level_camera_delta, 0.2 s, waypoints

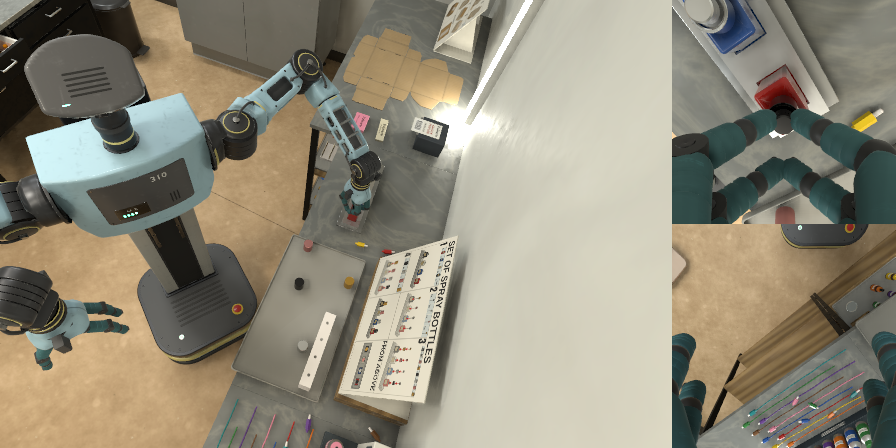R -369 799 189, 0 100 0, 85 0 52, 112, tips 19 -66 131, 19 66 131, -19 66 131, -19 -66 131. L 196 1100 709, 0 100 0, 62 0 -79, 7, tips 19 11 130, 19 -12 130, -19 -5 128, -19 5 128. Base. Camera 1198, 11 86 50, 99 -13 0

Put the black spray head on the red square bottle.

R500500500 L500501500500500500493t500492497i498513495m500509496r500492496 B500500500
